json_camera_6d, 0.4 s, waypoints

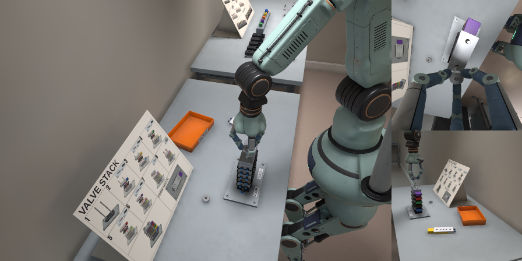R 161 55 905, 7 72 69, 88 28 -38, 22, tips 0 -20 147, 17 9 146, -15 9 145. Base. Camera 887, -6 -73 -68
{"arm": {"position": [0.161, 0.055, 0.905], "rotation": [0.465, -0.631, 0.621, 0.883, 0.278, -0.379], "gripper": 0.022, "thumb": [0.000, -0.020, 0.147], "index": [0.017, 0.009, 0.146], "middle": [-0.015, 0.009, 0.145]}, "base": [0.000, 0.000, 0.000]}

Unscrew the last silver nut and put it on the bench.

{"arm": {"position": [0.146, 0.073, 0.888], "rotation": [0.768, -0.480, 0.424, 0.636, 0.495, -0.592], "gripper": 0.007, "thumb": [0.000, -0.008, 0.141], "index": [0.006, -0.003, 0.139], "middle": [-0.010, 0.004, 0.143]}, "base": [0.000, 0.000, 0.000]}
